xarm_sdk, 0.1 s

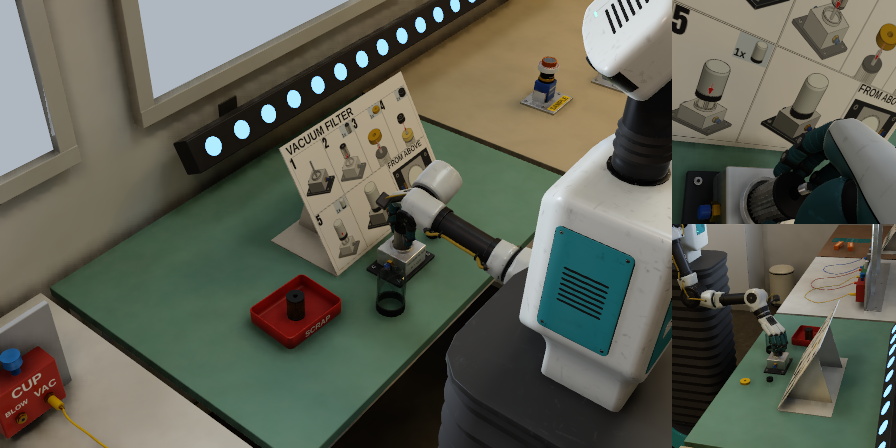R 509 -317 86, 0 0 -100, 86 -50 0, 36, tips 14 22 124, 21 74 126, 4 73 125, -13 67 122, -28 70 110. Base. Camera -227 793 1161, 50 -60 -62, -77 -64 0
arm.set_servo_cartesian([508.5, -316.8, 86.1, 180.0, -0.1, 59.8])
arm.set_gripper_position(321)
arm.move_thumb(13.9, 21.8, 124.2)
arm.move_index(21.2, 73.5, 125.8)
arm.move_middle(4.2, 72.7, 125.2)
arm.move_ring(-12.6, 67.4, 121.9)
arm.move_little(-27.8, 69.8, 109.6)
base.move(0.0, 0.0, 0.0)

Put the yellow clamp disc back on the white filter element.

arm.set_servo_cartesian([508.9, -317.5, 102.3, 179.9, -0.1, 59.8])
arm.set_gripper_position(481)
arm.move_thumb(14.9, 11.9, 124.2)
arm.move_index(21.2, 82.5, 125.8)
arm.move_middle(4.1, 82.4, 125.2)
arm.move_ring(-12.6, 81.8, 121.9)
arm.move_little(-27.8, 85.6, 109.6)
